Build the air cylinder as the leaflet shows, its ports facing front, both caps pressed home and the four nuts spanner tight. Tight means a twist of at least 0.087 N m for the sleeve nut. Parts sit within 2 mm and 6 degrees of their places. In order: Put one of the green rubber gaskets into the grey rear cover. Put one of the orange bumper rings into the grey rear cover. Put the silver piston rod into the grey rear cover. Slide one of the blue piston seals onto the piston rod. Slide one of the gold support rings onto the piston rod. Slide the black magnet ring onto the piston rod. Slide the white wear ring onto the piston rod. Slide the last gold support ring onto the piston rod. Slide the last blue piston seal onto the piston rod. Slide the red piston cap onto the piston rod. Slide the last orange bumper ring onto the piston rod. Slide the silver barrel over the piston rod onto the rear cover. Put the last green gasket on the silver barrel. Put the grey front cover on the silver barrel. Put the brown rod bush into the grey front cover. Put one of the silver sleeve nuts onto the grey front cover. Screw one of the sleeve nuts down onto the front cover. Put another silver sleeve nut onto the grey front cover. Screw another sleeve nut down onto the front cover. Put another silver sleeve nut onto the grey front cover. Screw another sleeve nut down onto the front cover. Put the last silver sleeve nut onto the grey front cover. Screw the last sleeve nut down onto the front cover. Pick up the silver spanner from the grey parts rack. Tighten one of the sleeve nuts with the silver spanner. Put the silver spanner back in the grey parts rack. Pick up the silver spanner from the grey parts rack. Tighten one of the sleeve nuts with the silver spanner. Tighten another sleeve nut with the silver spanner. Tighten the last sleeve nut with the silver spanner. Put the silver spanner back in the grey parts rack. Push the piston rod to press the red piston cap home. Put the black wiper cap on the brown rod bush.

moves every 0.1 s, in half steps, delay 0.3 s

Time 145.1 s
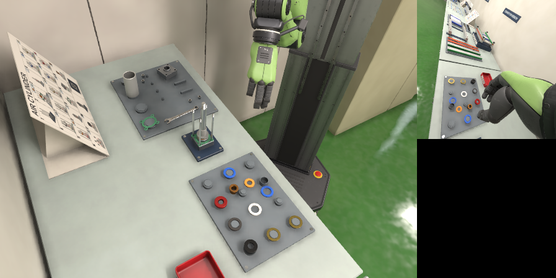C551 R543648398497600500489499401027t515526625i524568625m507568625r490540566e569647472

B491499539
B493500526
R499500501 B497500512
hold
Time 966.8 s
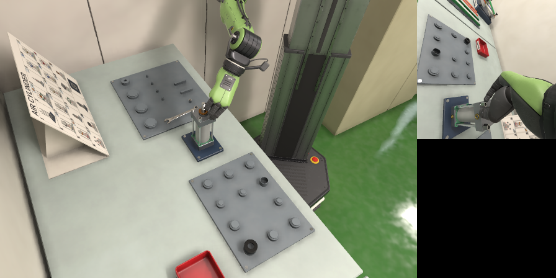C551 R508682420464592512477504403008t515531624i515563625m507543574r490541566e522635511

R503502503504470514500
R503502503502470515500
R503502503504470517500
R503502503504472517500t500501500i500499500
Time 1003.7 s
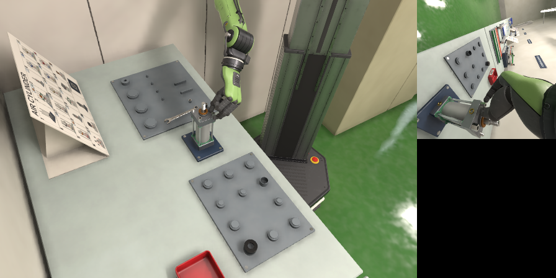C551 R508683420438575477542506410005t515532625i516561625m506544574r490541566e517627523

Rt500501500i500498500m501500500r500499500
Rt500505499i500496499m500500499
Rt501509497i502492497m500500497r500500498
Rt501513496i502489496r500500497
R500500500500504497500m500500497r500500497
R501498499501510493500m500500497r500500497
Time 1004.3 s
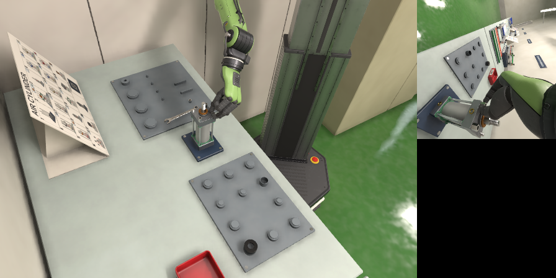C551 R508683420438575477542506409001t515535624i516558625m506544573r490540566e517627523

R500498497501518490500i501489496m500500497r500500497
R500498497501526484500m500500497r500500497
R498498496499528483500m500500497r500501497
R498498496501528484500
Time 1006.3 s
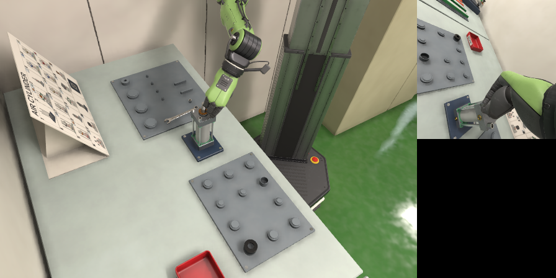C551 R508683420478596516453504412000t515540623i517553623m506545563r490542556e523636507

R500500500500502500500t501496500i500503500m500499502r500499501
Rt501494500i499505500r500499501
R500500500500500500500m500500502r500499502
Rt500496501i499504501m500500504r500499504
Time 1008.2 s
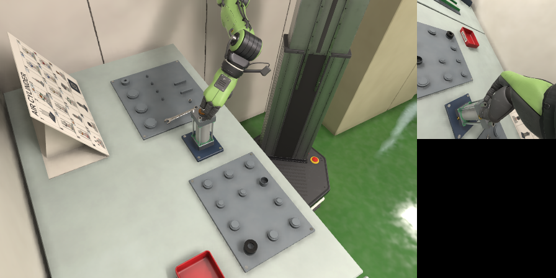C551 R508682420479596517451504413009t514530624i515564625m507544574r490540566e523636507

R504500501502468513500
R503500500501468514500
R503502503501468514500
R503502503499468513500
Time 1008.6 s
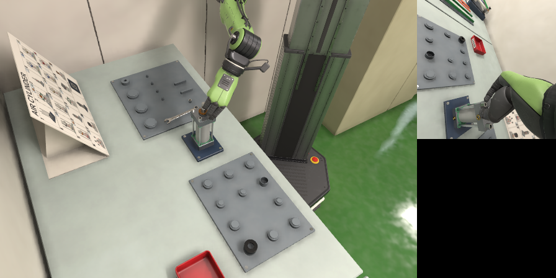C551 R508682420468594512471502404009t514530624i515564625m507544574r490540566e522634511

R504502504501470514500
R503500503501470514500
R504502501501470514500
R504502501499470516500
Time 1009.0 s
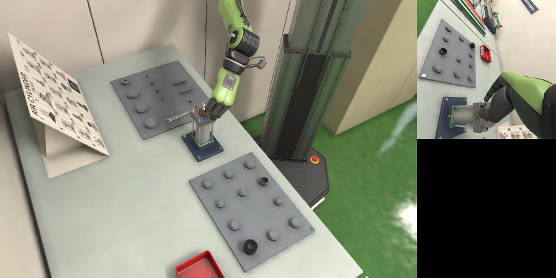C551 R508682420457590503494501400009t514530624i515564625m507544574r490540566e520632515

R503502503499470516500
R503502503499470516500
R502502504501472517500
R503502503501472517500
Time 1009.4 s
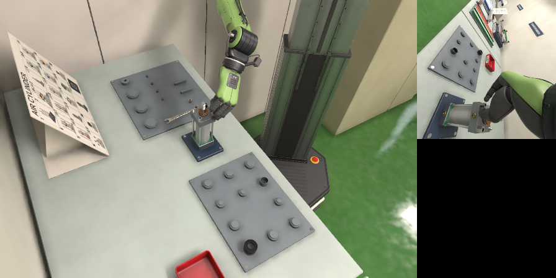C551 R508683420447585493516502401009t514530624i515564625m507544574r490540566e519630519

R503502503501476514500t501501500
R502502504499480510500t501506499i500496499m500500499r500500499
R500502503499486507500t501501500i500501500m499500500r500500501
Rt500505499i500496499m500500499r500500499
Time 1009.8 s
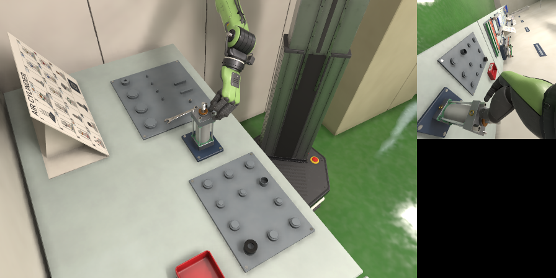C551 R508683420440578482535505407009t514530624i515564625m507544574r490540566e518628522

Rt500499501i500500501m500500501r500500501
Rt500501500i500499500m500500501
Rt501506499i501495499m500500498r500500498
Rt500504500i500497500m499500500r500499500
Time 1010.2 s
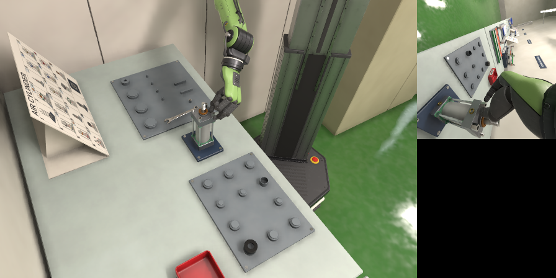C551 R508683420438575476542506410004t515534624i516561624m506544574r490540565e517626523

Rt500498501i500499501r500500501
Rt500501500i500501500m500500501r500500501
R501500499t501506498i501496498m501500498r500501498
Rt501514496i502489496m501500497r500500497
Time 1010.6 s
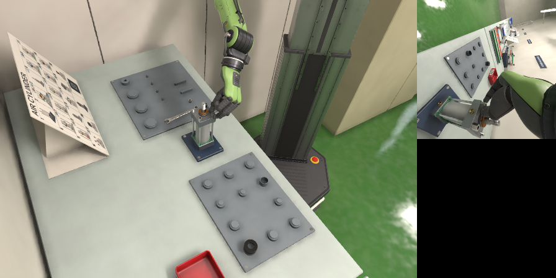C551 R508683420438575476542506410002t515534625i516559625m506544574r490540566e517626523

R501500499500504497500m500500497r500500497
R501498499500510494500m500500497r500500497
R500498497501516490500t501512496m500500497r500500497
R500498497501522487500m500500497r500500497
R498498496501528484500m500500497r500500497
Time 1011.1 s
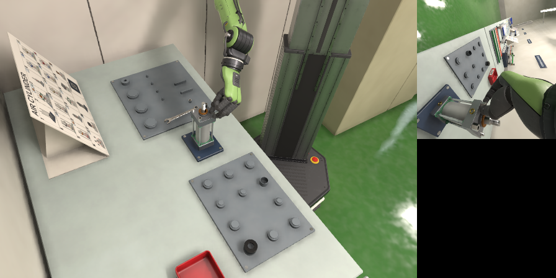C551 R508683420439576477541506409000t515537624i517557624m507544571r490540563e518627523

R498498496501530484500m500500497r500501497
R498498496501530484500m500500497
R498498496501528484500m500500497r500501498
R498498496498530485500r500501498
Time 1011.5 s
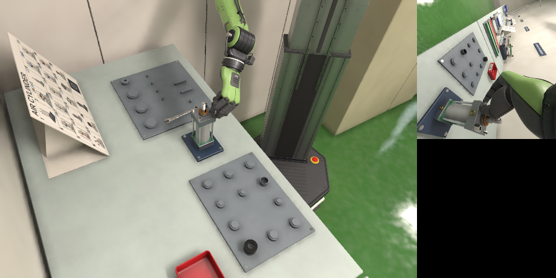C551 R508683420444582488525503403000t515538624i517556624m507544567r490540559e519629520

R497500497499530486500m500501498r500501499
R494502497499530486500r500501499
R493502496499530486500i501494498
R493502496499532486500
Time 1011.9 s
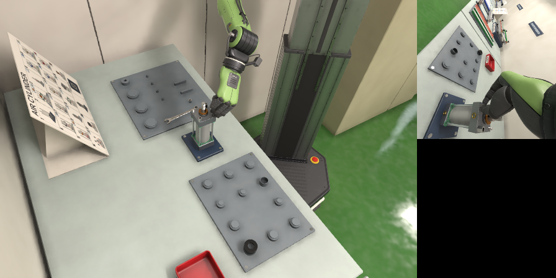C551 R509682420452588498504500400000t514540623i517553623m507544564r490542556e520631516

R494502497501532487500
R494502497501532487500
R493502499501532487500t500508497i500494498
R490504499499532489500
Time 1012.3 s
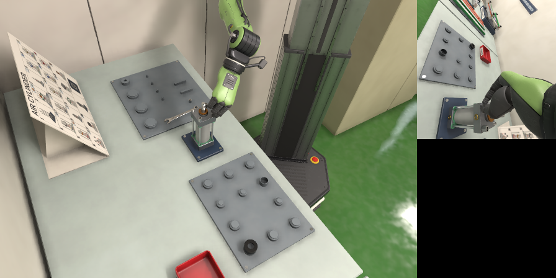C551 R509682420461592506485500401000t515540623i517553623m507545563r490543556e521633514

R487508502501534487500t500506498i500495498
R490508502499530489500
R492510503501524493500
R493510505501516496500t502504499i501498499m500500501r500500501
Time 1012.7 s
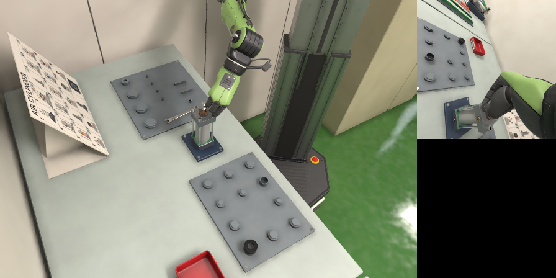C551 R509681419473595514460502408000t515543622i517552623m507545563r490543555e523636508

Rt501497501i499503501m500499505r500499505
R496508504501502499500t501489502i499509502m500498508r500498508
Rt501486503i498512503m500500506r500500507
Rt501485503i498512503m499500506r500499505
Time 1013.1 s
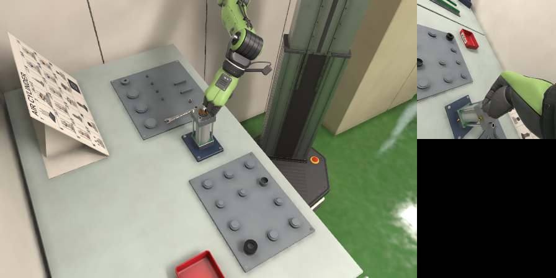C551 R509682419481597517447504416000t514544622i517552623m507545564r490543556e524637506

Rt501488502r500499503
Rt500497501i499501500
Rt500501500m500500501
hold
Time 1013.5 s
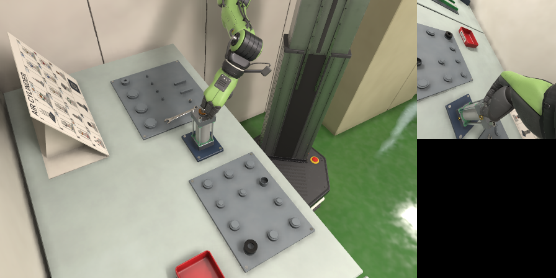C551 R508682420482597518446505416007t515532624i516563626m507544571r490541564e524637506

Ri500499500
hold
hold
hold
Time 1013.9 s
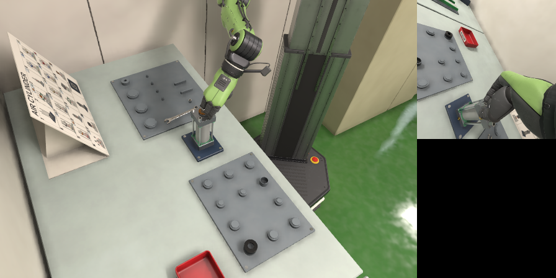C551 R508682420481597518446505416009t515529625i515564626m507544574r490540566e524637506

R500502500
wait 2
R503488500499496501500i500501500
R507474501495494503500
R516458509492492503500
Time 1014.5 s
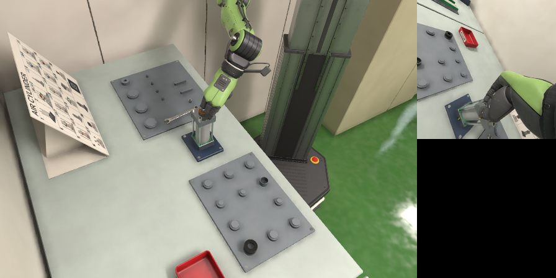C551 R508682420481597518446505416009t515529625i516563626m507544574r490540566e524637506

R528452523490494502500
R536452541489500498500
R536458556490508493500t500499500i500501500
R526468569495512493500
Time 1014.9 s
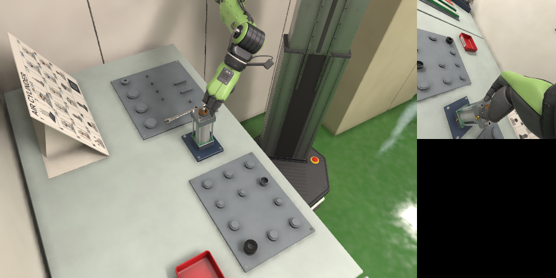C551 R511675422479597512450500413010t515529624i516564626m506544574r490540566e520633510

R513476576501514496500t500498500i500502500
R497484578504518498500
R486494576507522501500
R476506572507526501500
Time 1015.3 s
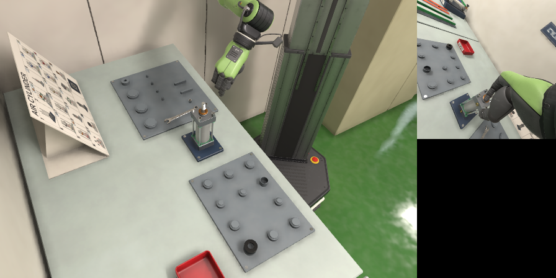C551 R516667435483598509444498417011t515528625i516565626m506544574r490540566e512622521

R470518567507528501500t500499500i500501500
R462530560509528502500
R456538552507526504500t500498500i499502500
R452544548506526503500
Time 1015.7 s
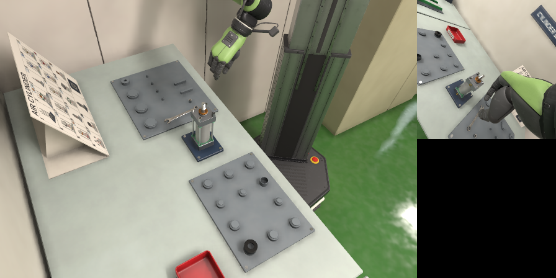C551 R512668451485598516430501428013t515527624i516566626m506544574r490540566e501607525

R450548544503524503500
R448550542501524501500
R448548540500522503500t500499500i500501500
R450546535499520501500
